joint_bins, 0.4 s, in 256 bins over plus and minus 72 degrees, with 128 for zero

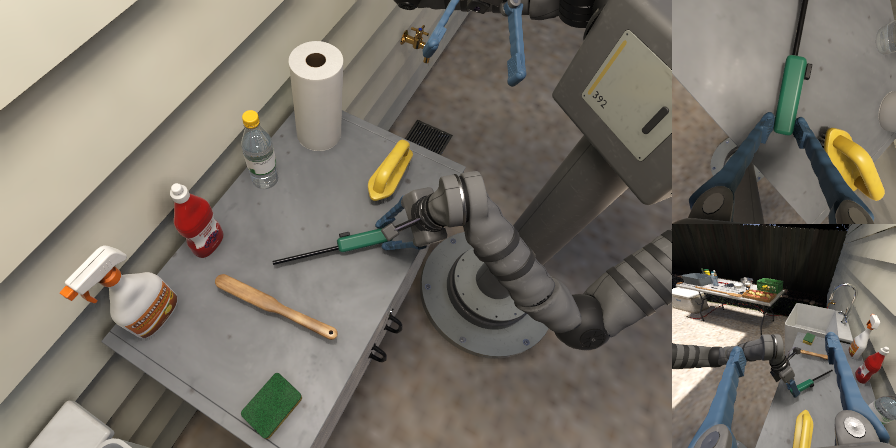R joints 64 46 -19 142 -127 88 -8, 425 -81 1301, 57 77 -29, 82 -53 23, 124. L joints 47 11 -43 103 88 -126 -81, 552 -21 934, 27 -33 -91, -10 -95 31, 31. Camera 815 318 1767, -18 -43 -89, -92 38 1

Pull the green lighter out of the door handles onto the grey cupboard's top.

128 128 128 128 128 128 128 255 128 128 128 128 128 128 128 113
